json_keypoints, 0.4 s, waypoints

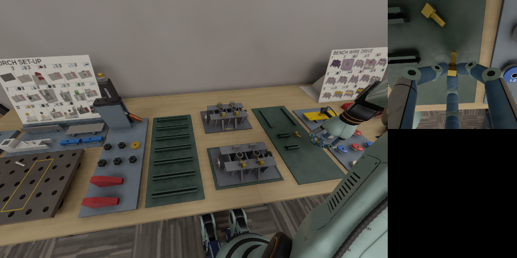R 306 -402 49, 1 0 -100, -56 -83 0, 9, tips 0 -15 145, 12 8 145, -7 4 143. Base. Camera 60 199 536, 64 -9 -77, -14 -99 0
{"arm": {"points": [305.8, -401.5, 168.9, 314.5, -389.8, 48.9, 298.3, -413.9, 48.9], "thumb": [0.0, -14.8, 145.4], "index": [11.9, 7.8, 144.9], "middle": [-7.5, 4.4, 143.4]}, "base": [0.0, 0.0, 0.000]}

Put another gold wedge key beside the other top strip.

{"arm": {"points": [310.6, -372.2, 201.8, 314.5, -363.1, 81.8, 308.4, -382.2, 81.9], "thumb": [0.0, -6.6, 141.4], "index": [3.4, -0.1, 139.9], "middle": [-2.0, 0.9, 140.5]}, "base": [-0.1, -0.2, 0.000]}
